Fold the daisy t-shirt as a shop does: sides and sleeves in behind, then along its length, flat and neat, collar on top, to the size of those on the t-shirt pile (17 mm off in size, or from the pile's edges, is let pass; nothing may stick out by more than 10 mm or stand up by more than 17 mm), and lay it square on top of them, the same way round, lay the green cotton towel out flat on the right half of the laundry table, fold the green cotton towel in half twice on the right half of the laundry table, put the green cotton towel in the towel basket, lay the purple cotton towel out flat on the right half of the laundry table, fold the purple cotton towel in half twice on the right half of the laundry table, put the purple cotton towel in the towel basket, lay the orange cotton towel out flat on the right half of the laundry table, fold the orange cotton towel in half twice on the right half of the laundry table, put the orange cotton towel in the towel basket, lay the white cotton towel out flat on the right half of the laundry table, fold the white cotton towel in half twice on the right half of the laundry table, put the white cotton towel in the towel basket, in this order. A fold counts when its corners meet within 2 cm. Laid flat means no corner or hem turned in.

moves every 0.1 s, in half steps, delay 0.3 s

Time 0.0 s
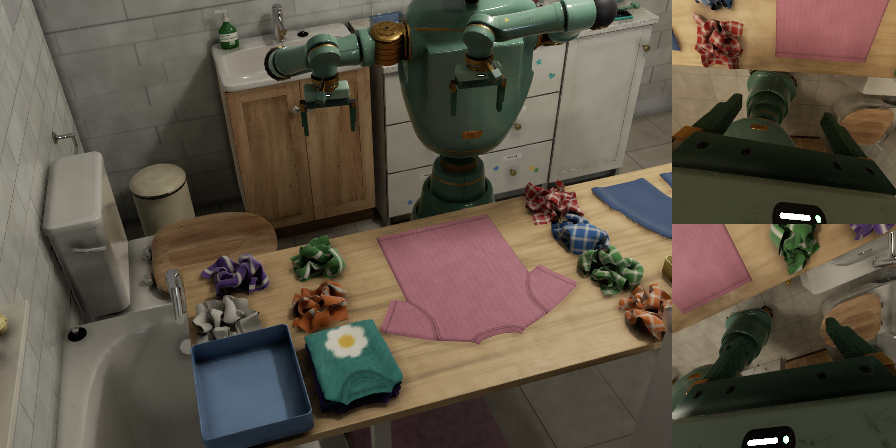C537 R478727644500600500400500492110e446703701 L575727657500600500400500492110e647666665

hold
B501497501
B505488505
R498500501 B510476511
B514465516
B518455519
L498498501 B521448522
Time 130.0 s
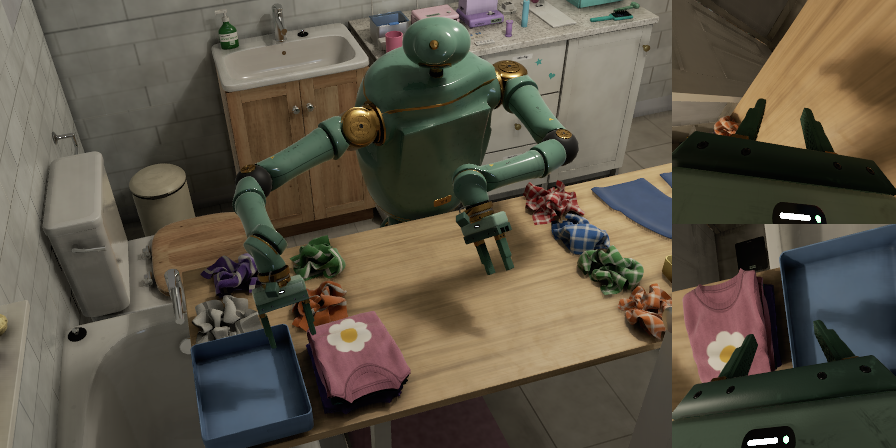C537 R456777511519588457406504466081e431737605 L575775554527573437442564550050e623738625

R560490512505474524500
R558492515506474523500
R554494516506474523500
R552498515506474523500
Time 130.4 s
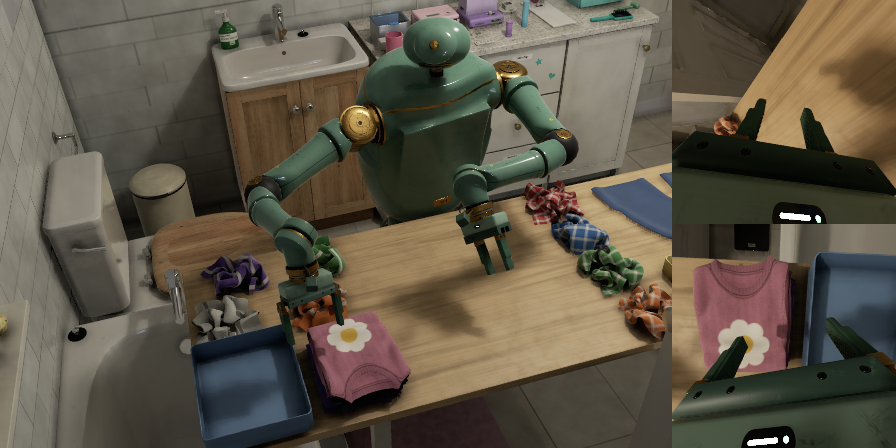C537 R469775513511592464415490449110e436742599 L575775554527573437442564550050e623738625

R551500513506472523500
R551500511506472523500
R549498511506472523500
R543498511508474521500
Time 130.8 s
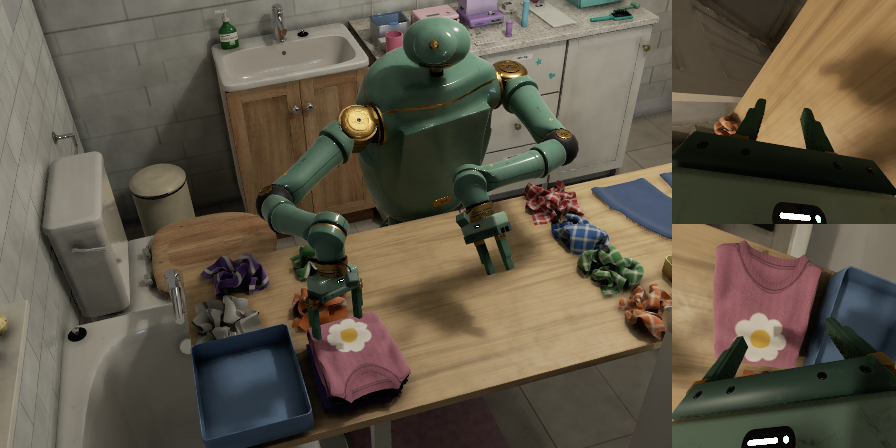C537 R480774516501595469429479433110e444744592 L575775554527573437442564550050e623738625

R542498509509472518500
R543502507513470515500
R543504507513470515500
R541506507513470515500
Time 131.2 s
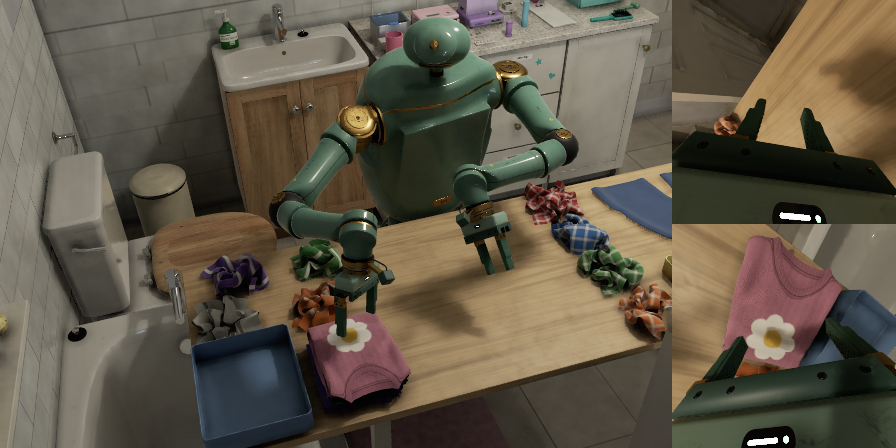C537 R490774518491596474448473419110e452745586 L575775554527573437442564550050e623738625

R541508507513472515500
R541510507513470515500
R539512506513470515500
R537512506512472513500
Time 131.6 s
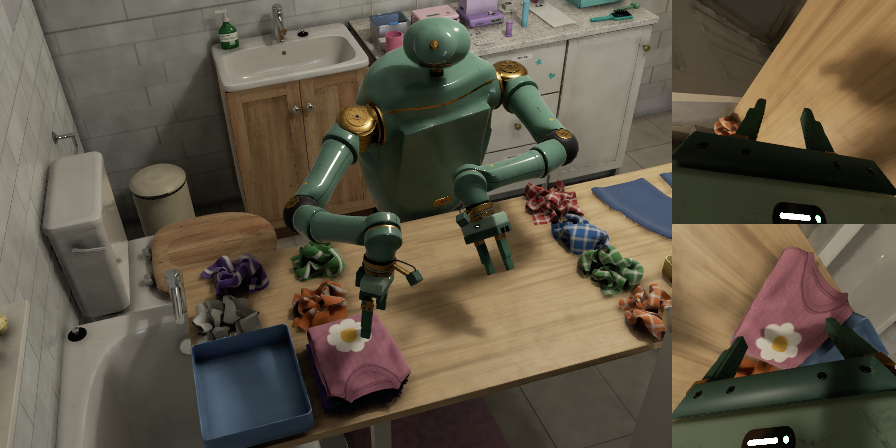C537 R500775519486597480471477407110e461745581 L575775554527573437442564550050e623738625

R533514507513472515500e534488486
R530514504513470515500e532482487
R526514503512470513500e530486489
R522514504513470515500e531494491
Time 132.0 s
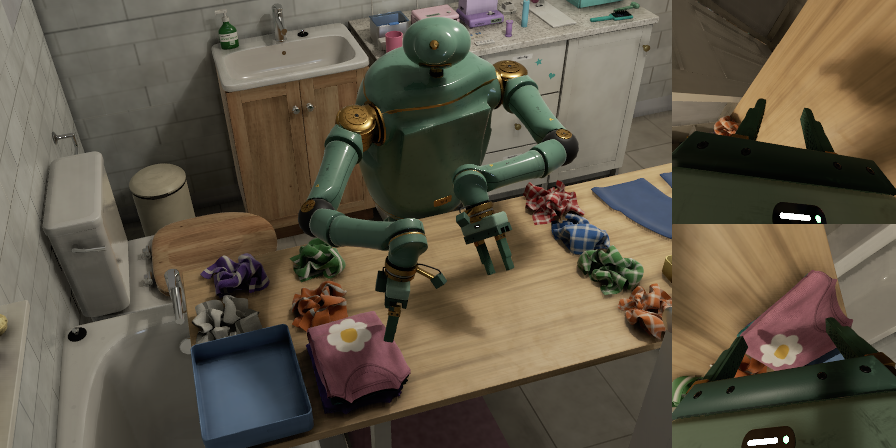C537 R508778520479597486494484401110e470745577 L575775554527573437442564550050e623738625

R516512504513470515500e527494492
R511516501510472514500e523496494
R508530500506484507500
R507546502503494503500
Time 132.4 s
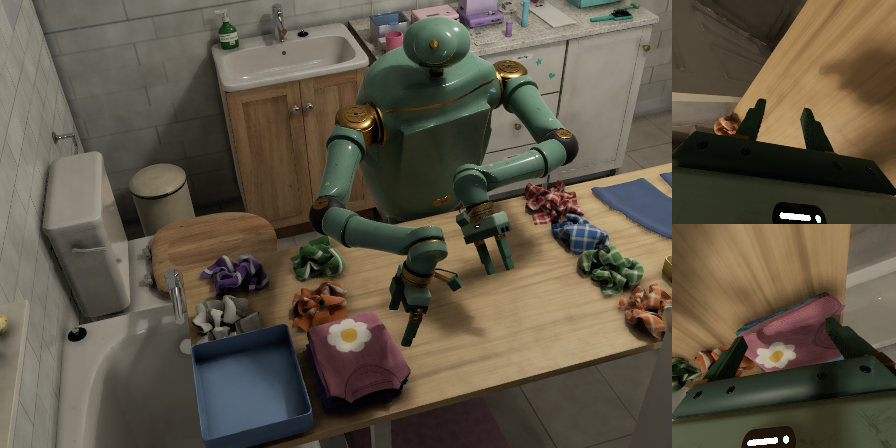C537 R513781520470595490518495402110e477742575 L575775554527573437442564550050e623738625

R507554502
R504554501
R501556502
R499552502
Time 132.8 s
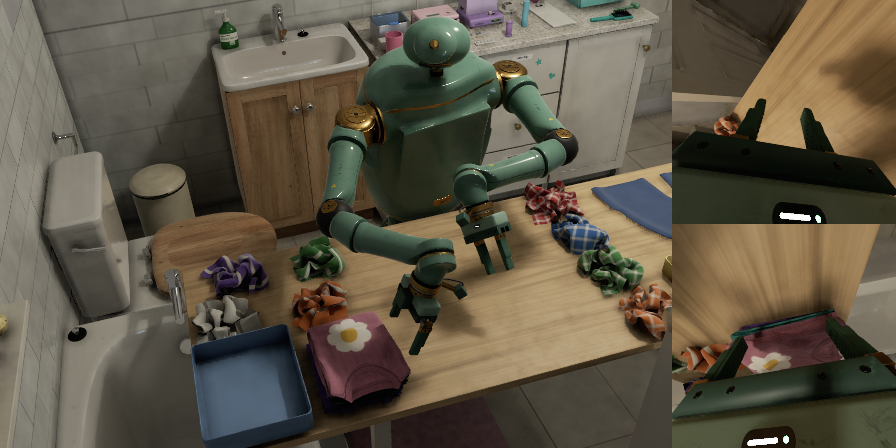C537 R515789520466594491528501404110e481745574 L575775554527573437442564550050e623738625

R494534500
R489512497
R485502498
R485500498
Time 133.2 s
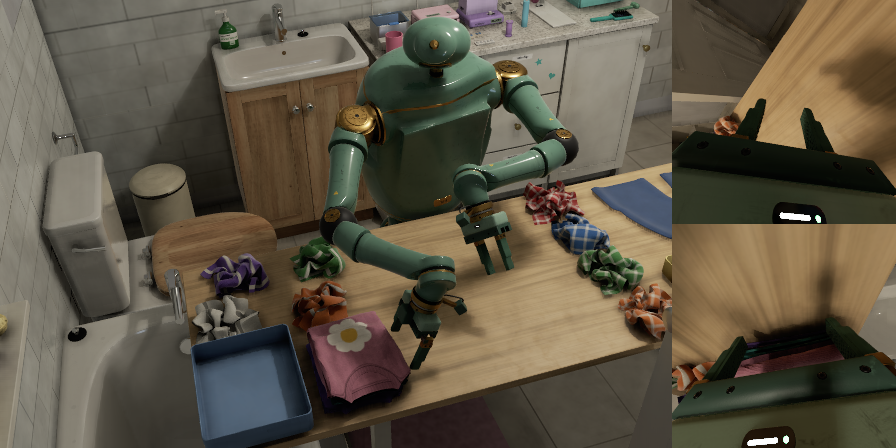C537 R515801520466594491528501404110e482751576 L575775554527573437442564550050e623738625

R485498498
R487496497
R487496497
R487496497
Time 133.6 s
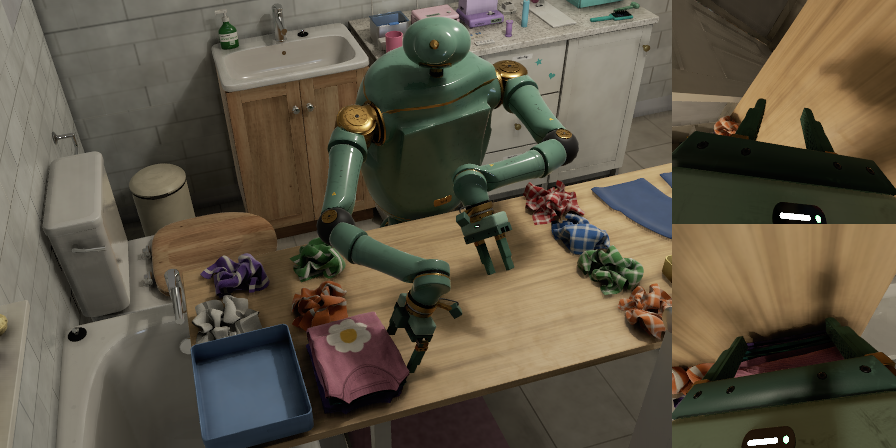C537 R512801519467594491528501404110e480752576 L575775554527573437442564550050e623738625

R489498499
R492498500
hold
hold
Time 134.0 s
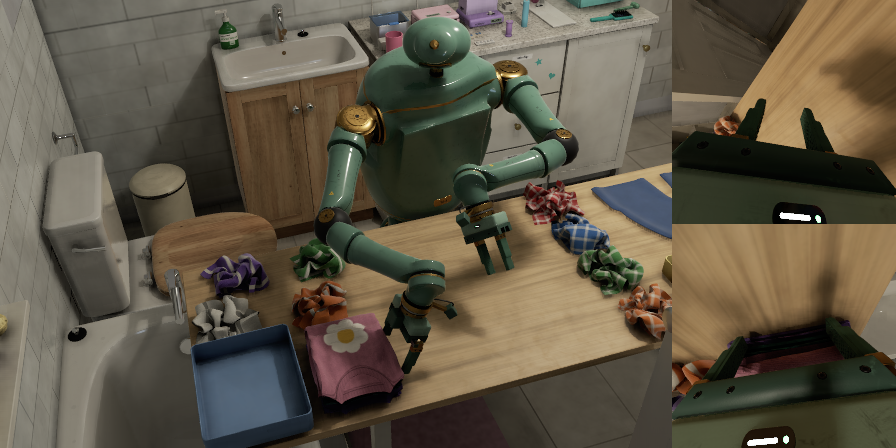C537 R510801519467594491528501404110e478752577 L575775554527573437442564550050e623738625

hold
R505498503500500500460
R512496505500500500460
R519490507500500500460
R524484510499500498473
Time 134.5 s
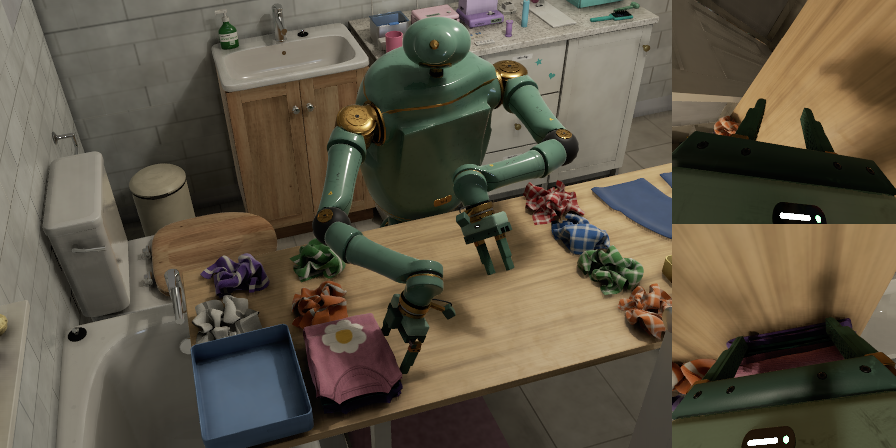C537 R509801519467594491528501404110e478752577 L575775554527573437442564550050e623738625

R523472516500504494500
R520460526501510489500
R513446532501512487500
R508442535501510487500
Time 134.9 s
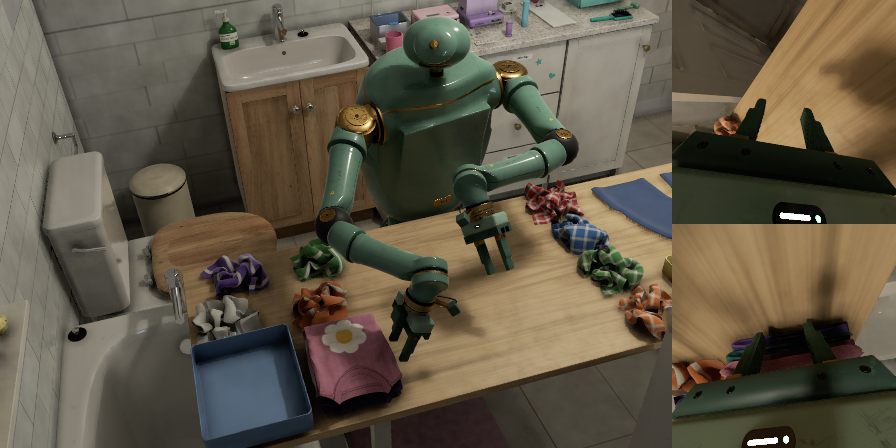C537 R513799520467594491528500404050e479751576 L575775554527573437442564550050e623738625

R507442540503510487500
R506446542503512487500
R502452545503522487500
R499458550504530484500
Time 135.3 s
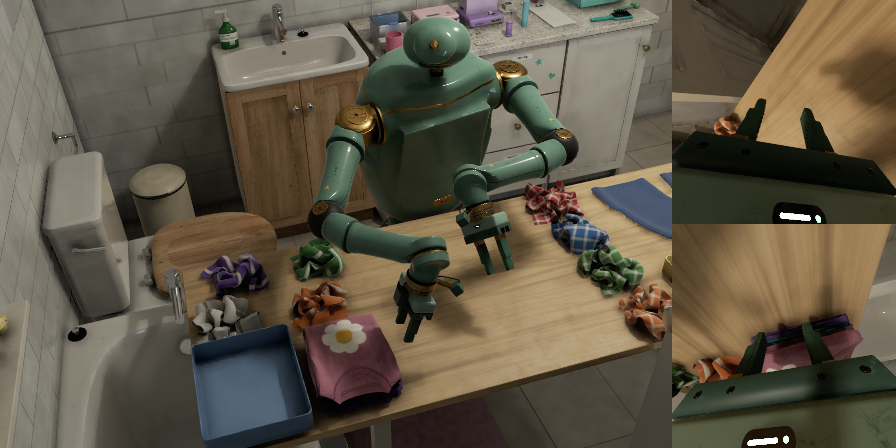C537 R516789526475596492521498402050e474745576 L575775554527573437442564550050e623738625

R495464555503532482500
R493466562501534483500
R489466574502534485500
R487468578504534484500
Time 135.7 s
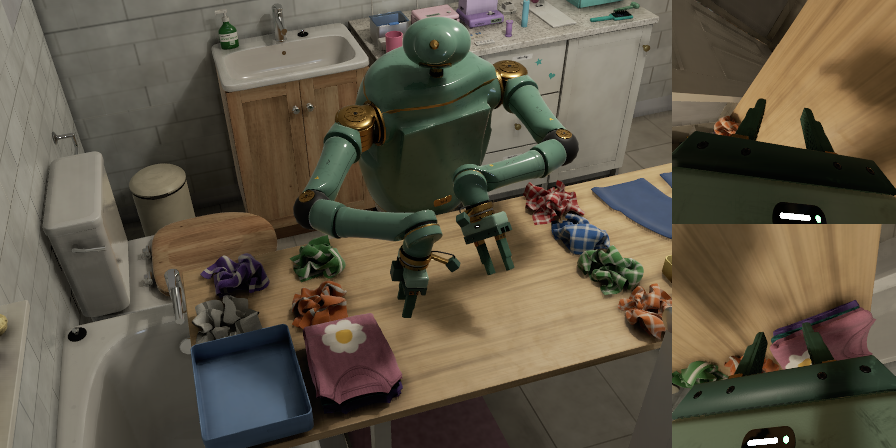C537 R517779535484599496507497400050e466738577 L575775554527573437442564550050e623738625

R489476565503526487500
R492484546502518491500
R496492524503510495500
hold
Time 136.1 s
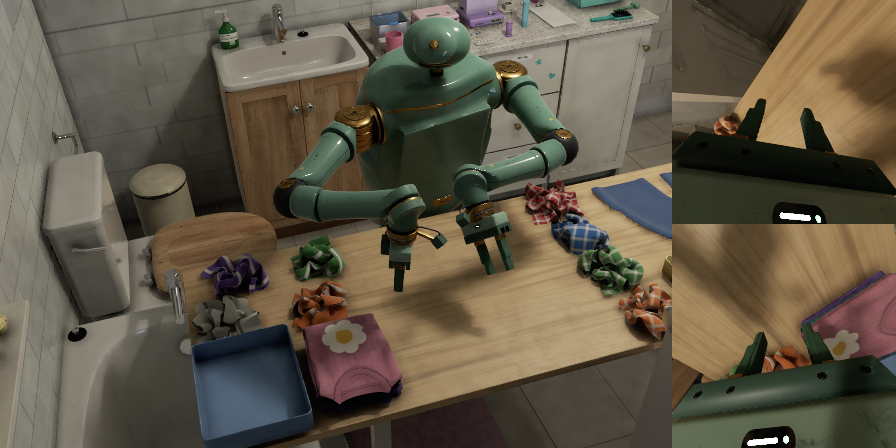C537 R515772550495600499482498402050e454733583 L575775554527573437442564550050e623738625

R501498502
hold
R498498501500500500490
R485500492497506497500
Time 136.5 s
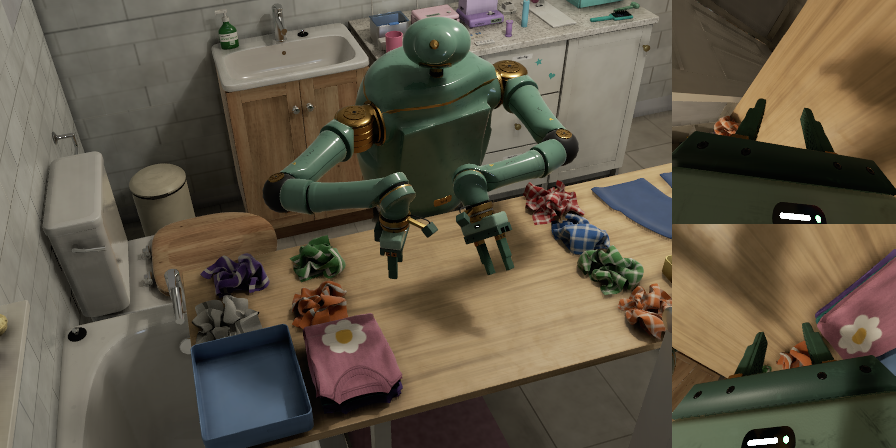C537 R514770556499600500473500404050e450731586 L575775554527573437442564550050e623738625

R468500482492514494500
R451502472487524491500
R442502464487528489500
R438502457484530488500
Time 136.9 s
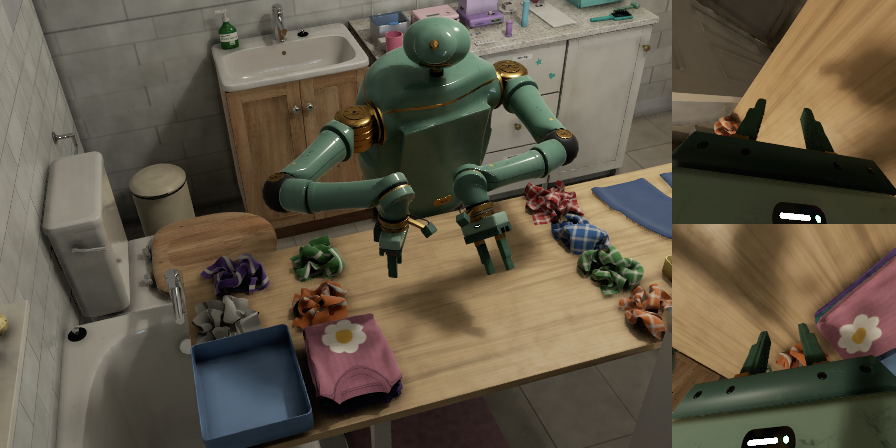C537 R513770555500600499472499404040e449732586 L575775554527573437442564550050e623738625

R440502455484530488500
R441502458484530488500
R439502461484532488500
R440504463484532488500
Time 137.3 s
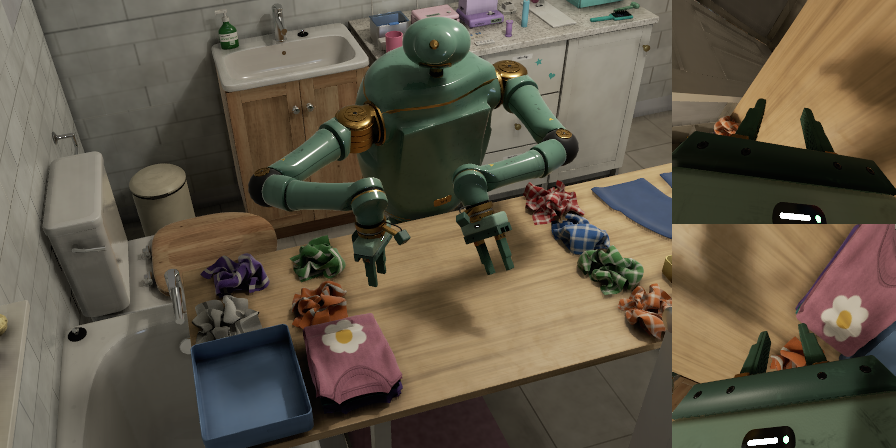C537 R501771548507599489453493412040e439732594 L575775554527573437442564550050e623738625

R442506462484530488500
R443506460484530488500
R443506458486530485500
R434514450487528483500
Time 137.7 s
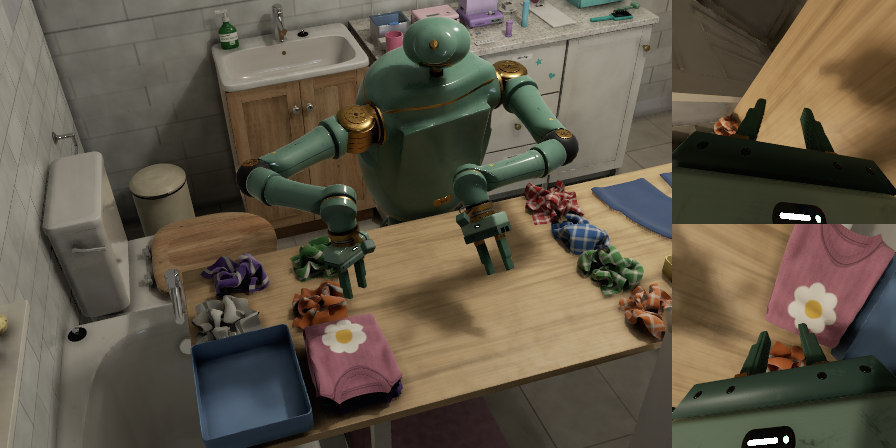C537 R488772539511596476434489426040e432731603 L575775554527573437442564550050e623738625

R428520443490526478500
R428528441492528477500
R432532444492528477500
R436536443490528478500
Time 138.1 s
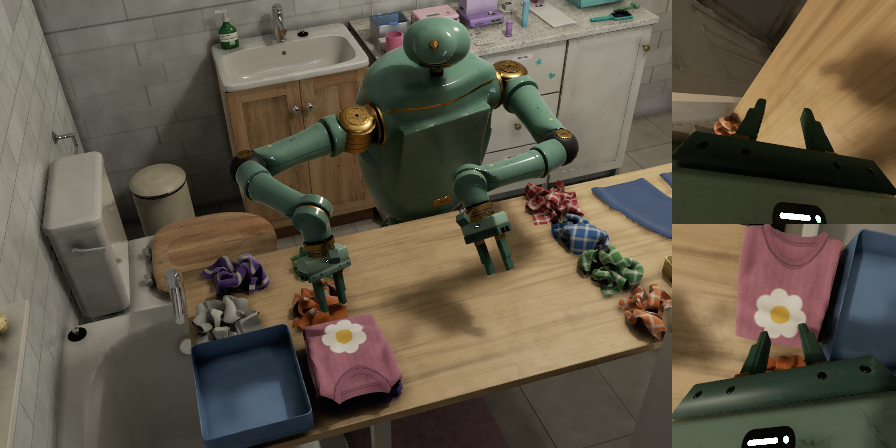C537 R475774529515592463418490443040e427729610 L575775554527573437442564550050e623738625

R439536446490526478500
R453532457491522482500
R469524469494516487500
R487512485
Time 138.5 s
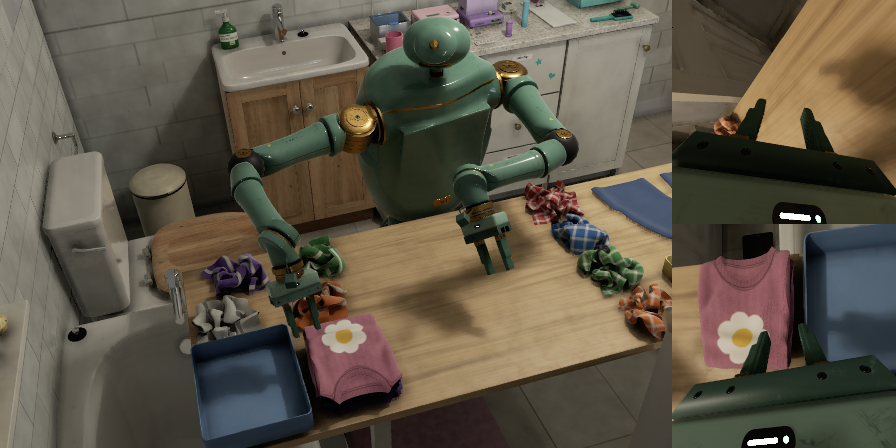C537 R460781517521586454408502461040e427729611 L575775554527573437442564550050e623738625

hold
hold
hold
hold
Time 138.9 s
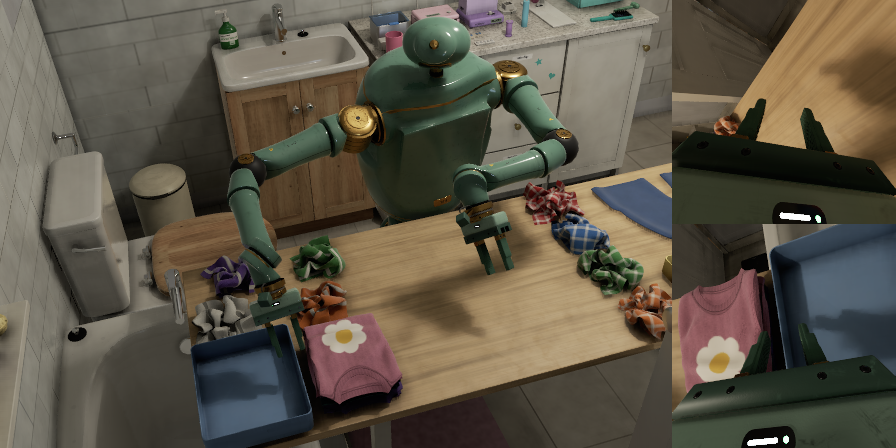C537 R452786510524582448405510472040e428731609 L575775554527573437442564550050e623738625

hold
hold
R502498501
hold
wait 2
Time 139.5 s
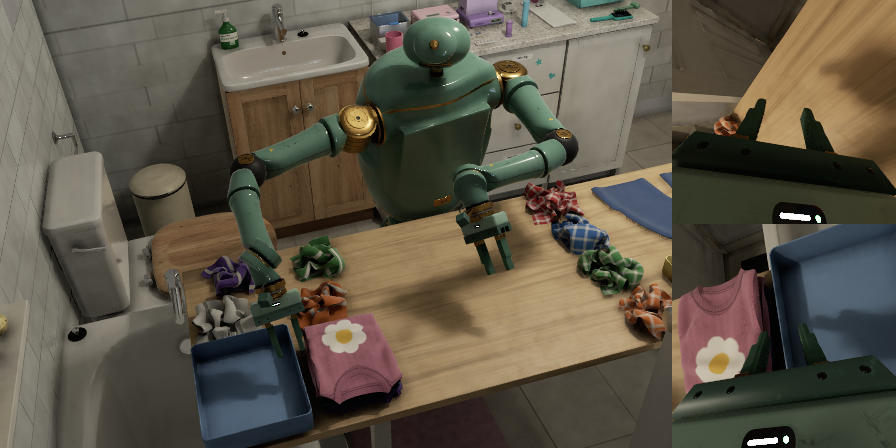C537 R453786510524582448404510472040e428731609 L575775554527573437442564550050e623738625

R501506496
R502516491
R501526487
R500530485
R503530489498500499500
